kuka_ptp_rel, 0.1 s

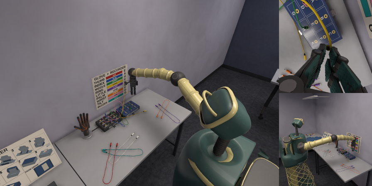R joints 110 23 36 47 -45 -75 -38, 999 -361 194, -3 -2 -100, 73 -68 -1, 11. Torso joints 655. Base. Camera -9 565 1152, 58 -58 -58, -70 -72 3

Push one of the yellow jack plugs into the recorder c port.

PTP_REL {A1 -0.64, A2 1.21, A3 0.97, A4 0.81, A5 0.92, A6 3.68, A7 0.06}
GRIP(0.0)
